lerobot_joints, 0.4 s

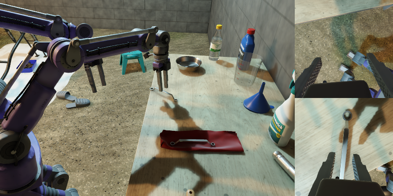R joints -2 38 86 -8 80 82, 614 -186 45, 3 -13 -99, -98 -20 0, 30. L joints -25 -3 100 14 75 -30, 338 -67 94, -1 -31 -95, -79 -58 20, 80. Torso joints 274. Camera -27 -906 648, 50 66 -57, 80 -60 0
{"right_j1.pos": -2.0, "right_j2.pos": 38.1, "right_j3.pos": 86.3, "right_j4.pos": -8.1, "right_j5.pos": 80.2, "right_j6.pos": 82.0, "right_grip.pos": 38, "left_j1.pos": -25.2, "left_j2.pos": -2.7, "left_j3.pos": 99.6, "left_j4.pos": 13.7, "left_j5.pos": 75.4, "left_j6.pos": -30.4, "left_grip.pos": 100, "t1.pos": 273.6}

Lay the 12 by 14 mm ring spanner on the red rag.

{"right_j1.pos": -1.7, "right_j2.pos": 38.7, "right_j3.pos": 89.3, "right_j4.pos": -8.0, "right_j5.pos": 80.2, "right_j6.pos": 81.6, "right_grip.pos": 38, "left_j1.pos": -25.2, "left_j2.pos": -2.7, "left_j3.pos": 99.6, "left_j4.pos": 13.7, "left_j5.pos": 75.4, "left_j6.pos": -30.4, "left_grip.pos": 100, "t1.pos": 273.6}
